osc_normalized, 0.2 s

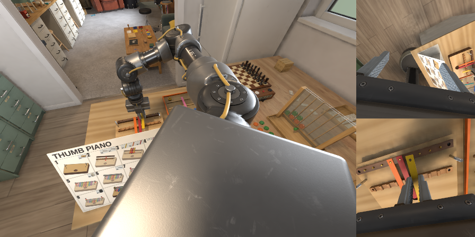R 455 -420 887, 0 0 -100, -81 -59 0, 13. L 624 108 1250, 0 0 -100, 0 -100 0, 110. Head -66 52. Camera 81 -69 1473, 25 -56 -79, -91 -41 0

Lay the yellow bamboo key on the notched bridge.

[0.008, 0.015, -0.106, -0.002, 0.006, 0.052, 1.00, 0.000, 0.000, 0.000, 0.000, 0.000, 0.000, -1.00, 0.000, 0.000]
